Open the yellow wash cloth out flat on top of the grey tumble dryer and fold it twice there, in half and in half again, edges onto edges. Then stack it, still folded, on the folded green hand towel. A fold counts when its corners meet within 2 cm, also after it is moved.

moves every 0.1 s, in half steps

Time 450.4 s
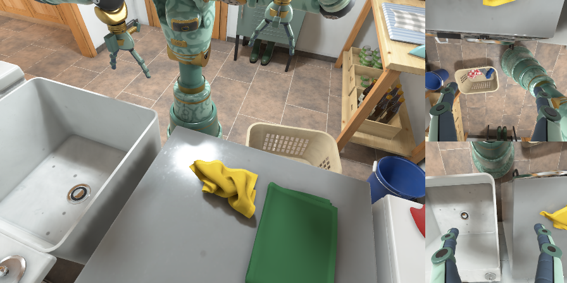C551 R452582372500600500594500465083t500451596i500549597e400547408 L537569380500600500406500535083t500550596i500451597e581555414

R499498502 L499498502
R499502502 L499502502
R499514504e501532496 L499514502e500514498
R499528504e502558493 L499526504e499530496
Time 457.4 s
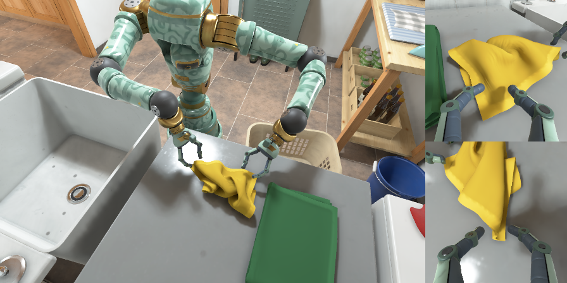C551 R491629338541584464432501426026t500481596i500518597e425599395 L528630331436554445435500576026t500519597i500482597e580597413

R499510504 L497506505
R499522504 L497518505
R499528502 L499524504
R499528502 L499526504
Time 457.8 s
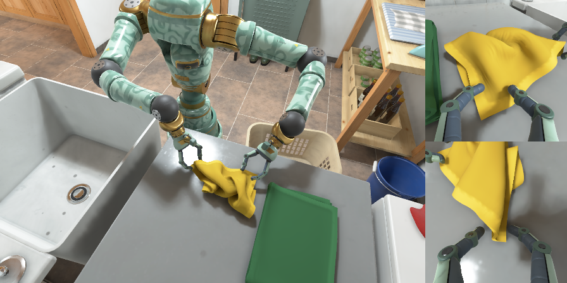C551 R491634339541584464432501426026t500481596i500518597e425602395 L528633331436554445435500576026t500519597i500482597e580598412

R499522502 L499520504
R499512502 L499510504
hold
hold
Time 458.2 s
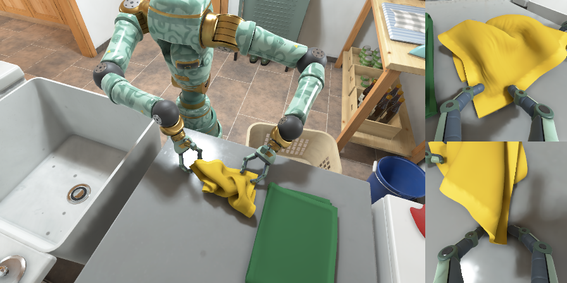C551 R491637338541584463432500426026t500481596i500518597e425603395 L528637331436554445435500576026t500519597i500482597e579598412

hold
L499500502
L499502502t500500499
hold
L499502504
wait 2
Rt500505500i500496500 Lt500496500i500505500
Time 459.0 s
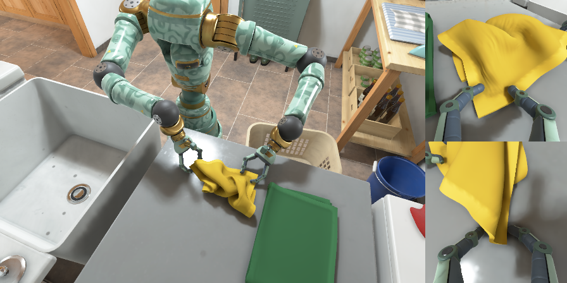C551 R491637339541584463432500426026t500481596i500518597e425603395 L528637331436554445435500576026t500519596i500482597e579598411

Lt500496501
Rt500505500i500495500
Rt500505500 Lt500496500i500505500
Rt500505500i500495500 Lt500495500i500505500
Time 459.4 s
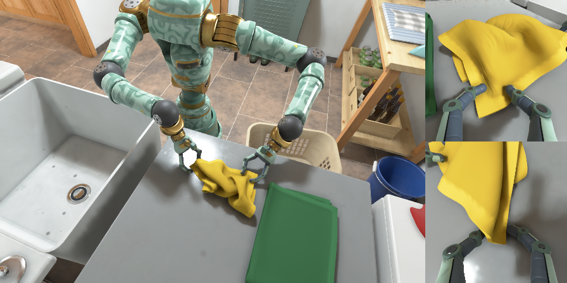C551 R491637339541584463432500426020t500486597i500517597e425603395 L528637331436554445435500576020t500516597i500485597e579598411

Rt500505500i500495500 Lt500495500i500505500
R499504502500500502500t500506500i500501500 Lt500495500i500505500
Rt500506500 Lt500495500i500506500
Rt500506499 Lt500494500i500506500
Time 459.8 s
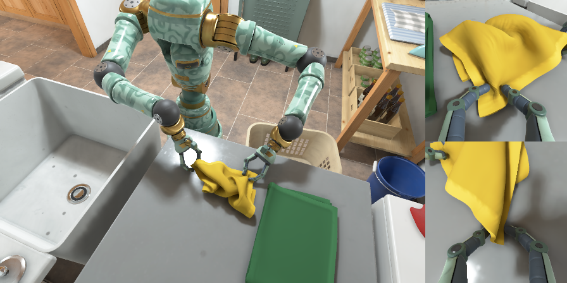C551 R491637339541584464432501426015t500489597i500515597e426603395 L528637332436554445435500576011t500511597i500488597e579598411

Rt500507499 Lt500494500i500506500
Rt500507499 Lt500494500i500506500
R498504500t500507499 Lt500494499i500507499
Rt500507499 Lt500493499i500507499
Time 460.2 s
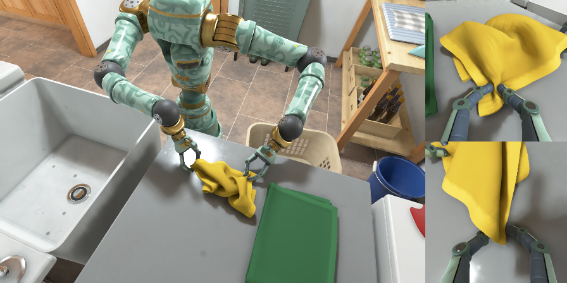C551 R491637339541584464432501426012t500494597i500517597e426603395 L528637331436554445435500576003t500506597i500492598e579598411

Rt500506499 Lt500497499
Rt500505500 Lt500492496i500512495
Ri500499500 Lt500487493i500519490
Rt500506496i500490497 Lt500483490i500524485
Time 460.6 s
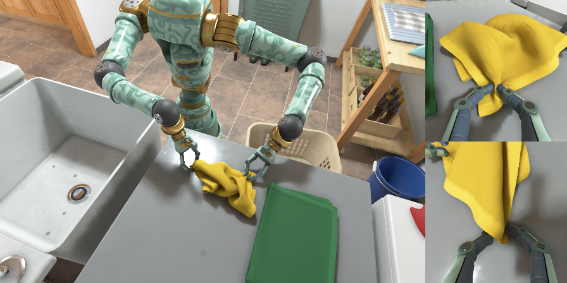C551 R491637339540584464432501426007t500499597i500517597e426603395 L528637331436554445435500576001t500505597i500493598e579598411

Rt500511493i500482493
R496502501t500513491i500478491 L499500502
R496490499i500481492 L498492500
R495476497i500482492 L495478497
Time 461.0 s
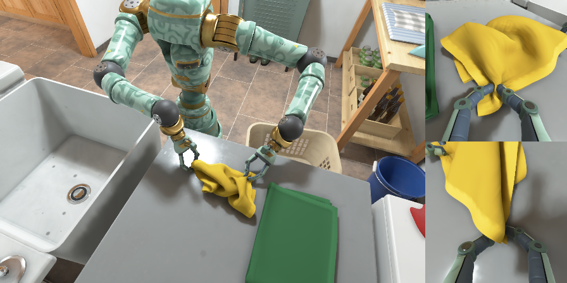C551 R491636338540584464432500426000t500501595i500512596e426603395 L528636331436554445435500576001t500505597i500493598e579598411

R492456494t500510494i500485494e499472494 L492456492
R487440489498500499500t500506497i500491497e496462493 L488438486
R481432480493506496500t500504498i500493498 L483430475501494498500
R474430471490512494500 L479430464503488497500
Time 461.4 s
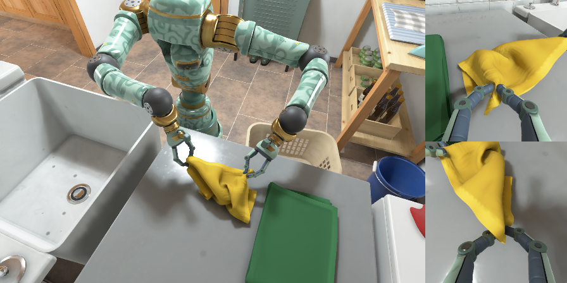C551 R488623334540582459430499429001t500500596i500512596e424596394 L525623325439556444433500574001t500505597i500493598e579594408

R468434463485520491500 L472430454505484497500
R464436457481524488500 L467432444507480494500
R462436454479526489500 L464434441507476494500
R459436453479526489500 L464434441507476496500e453434438
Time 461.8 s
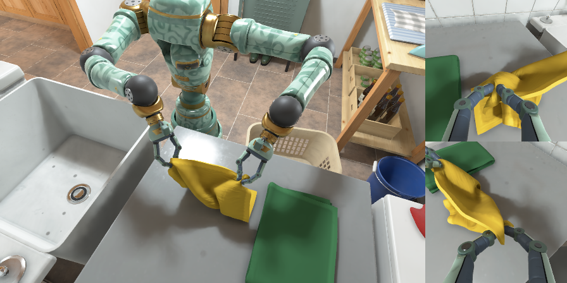C551 R480609323537572441418496443001t500500596i500512596e422591394 L519608312450561438422499562001t500505597i500493598e573580395

R461436452479526489500 L466434440507476496500
R461438452479526489500 L466436440507476494500
R461436452478526487500 L466434438507476494500
R462438454478526487500t500505497 L466434440509476494500
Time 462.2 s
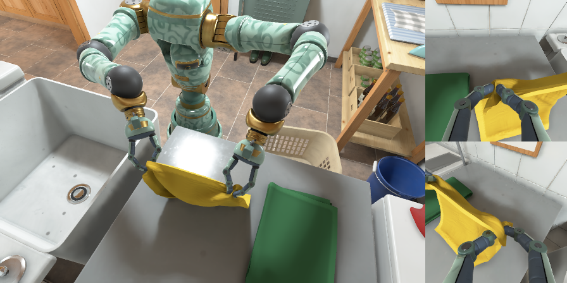C551 R471594311530558424408497461001t500500596i500513596e422586394 L512594298464567434412499547001t500504597i500493598e559566383

R464440455479526489500 L467436442507478494500
R467444459481524490500 L468442448505480497500
R476456471485518491500 L476456463505484497500
R483472484490512494500t500505498 L486470477503490497500
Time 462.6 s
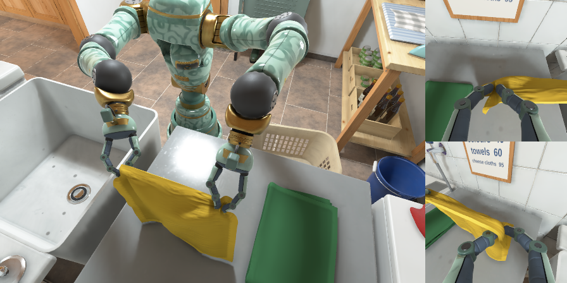C551 R465584302521546414403500476001t500501595i500513596e426582393 L506584287475571434406500534001t500504597i500493598e542559375

R490484494 L494484491
R496496501498502500500
Ri500492497
hold
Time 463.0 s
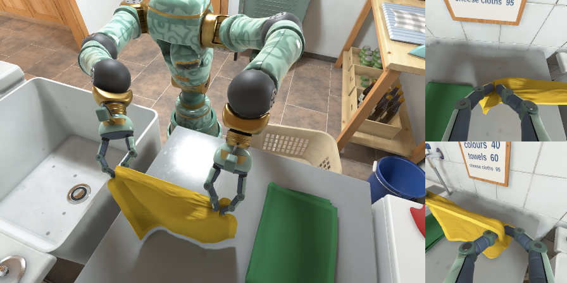C551 R464583301519544413402499478001t500501596i500513596e427581393 L505583286476571434406500534001t500504597i500493598e539558374

hold
hold
R498498507
hold
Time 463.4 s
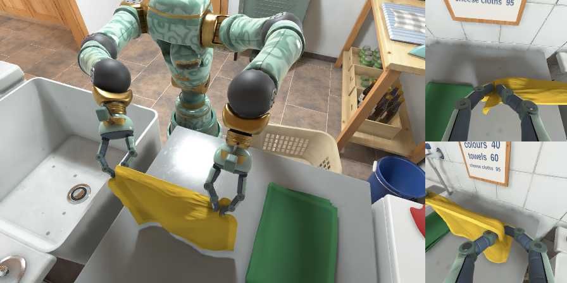C551 R464583301519544413402499478001t500501596i500513596e427581393 L505583286476571434406500534001t500504597i500493598e539558374

R500498506
hold
hold
hold
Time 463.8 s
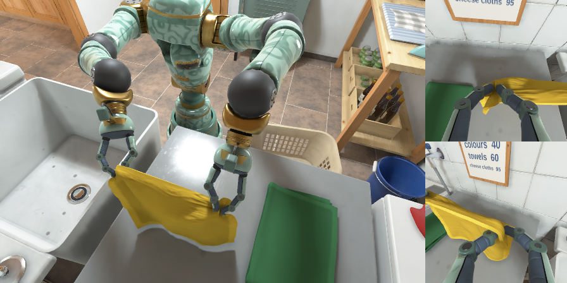C551 R464583301519544413402499478001t500501596i500513596e427581393 L506583286476571434406500534001t500504597i500493598e539558374

hold
hold
hold
hold
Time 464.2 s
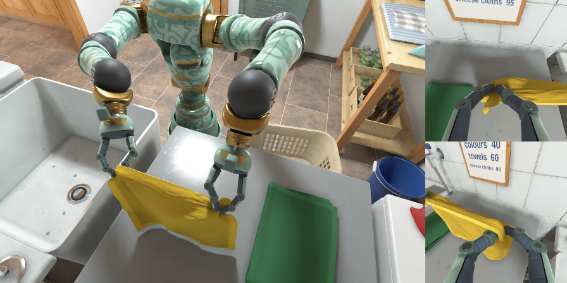C551 R464583301519544413402499478001t500501596i500513596e427581393 L506583286476571434406500534001t500504597i500493598e539558374

R500506508504500501500e502494501 L500506508500498500500
R501514512511500501500 L500516515
R505518521517500502500 L504522524501498498500
R511522534524500504500 L509524535503498497500
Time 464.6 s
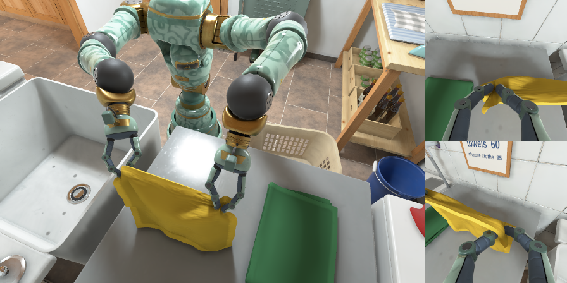C551 R466587304519554418402500478001t500501596i500513596e427580393 L506587289478572434405500532001t500504597i500493598e542558375

R513520544531500507500 L513520544506498499500
R517516551533500508500 L517518551506496499500
R521522557531500507500 L519522557506496499500
R519532559526500506500 L519530559508496498500
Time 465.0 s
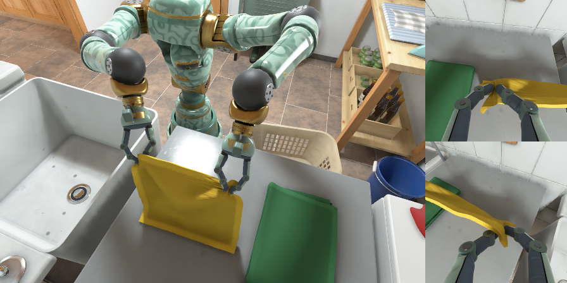C551 R470592315515572432402500478001t500501596i500513596e427579393 L510592300480575437405500530001t500504597i500493598e551558381

R520546563519500503500 L520546563509496496500
R523558566515500502500 L523558566509496496500
R523564568511500501500e474532504 L523564568508496498500
R523568568509500502500e477532506 L524568570508496498500
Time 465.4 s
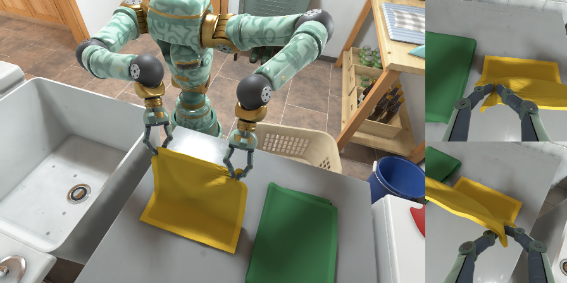C551 R475606330513579440402500478001t500501596i500513596e422585394 L516606314484579441404500527001t500504597i500493598e561562388

R523570568509500502500 L524568570508494498500e541548523
R523570568509500502500 L523568568508494498500
R523566566509500502500 L522568564510494498500
R522564564511500501500 L522564563510494498500
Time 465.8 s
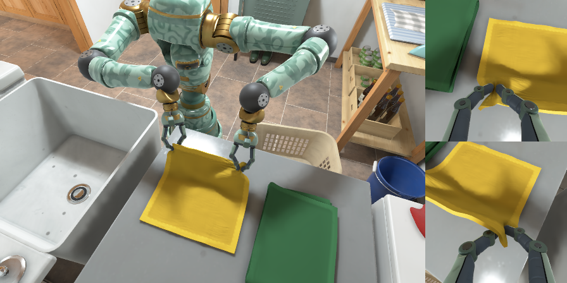C551 R480621344512583446402500478001t500501596i500513596e419593395 L521621329487583446403500522000t500504597i500493598e571573394

R522562561511500501500 L522562563510494498500
R521556557509500502500e505528503 L521556559510494498500
R517544549 L517544549506496499500
R513532542502500501500 L515532542503496497500
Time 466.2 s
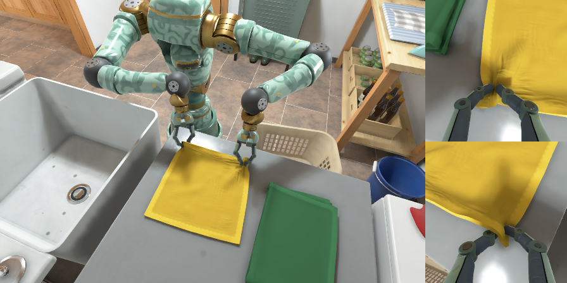C551 R484633356511586451402500478001t500501596i500513596e420600396 L525633340490586451402500519000t500504597i500493598e577589402

R510520531502500500500 L510518531
R504510517 L505508519500498500500
R500504508 L502502510
R499500504
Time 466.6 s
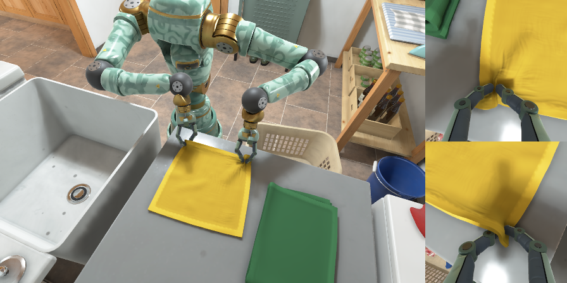C551 R486635359511587451402500478001t500501596i500513596e420603396 L526635344492587451402500517000t500504597i500493598e578596406

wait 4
R500496500
hold
hold
hold
Rt500503498i500493498 Lt500487493i500521488
Rt500493500i500499499 Lt500499497i500508495
Rt500482501i500506500 Lt500512500i500492499
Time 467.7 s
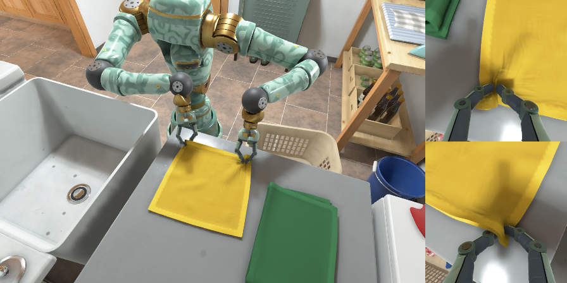C551 R486635359511587451402500478003t500499596i500513596e420603396 L526635344491587451402500517001t500505597i500493598e578596406

Rt500479501i500509501 Lt500516500i500486499
Lt500517500i500483500
Lt500508500i500490500
Li500496500
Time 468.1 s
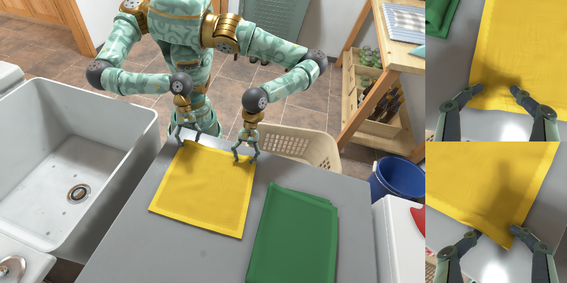C551 R486635359511587451402500478031t500479597i500521597e420603396 L526635344492587451402500517032t500522596i500479597e578596406

hold
R500498506 L501496504
R497496513 L501490506
R494488518 L500480506
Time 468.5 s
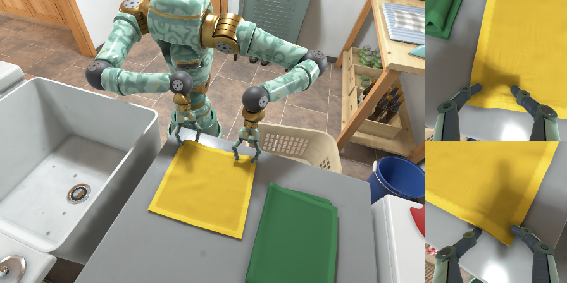C551 R485635360511587451402500478032t500478597i500521597e420603396 L527634344491587451401500517033t500522597i500479597e578597407

R493474520 L499470504
R490464509 L497462497
R489456488 L494460485
R486460460e500468494 L491466465
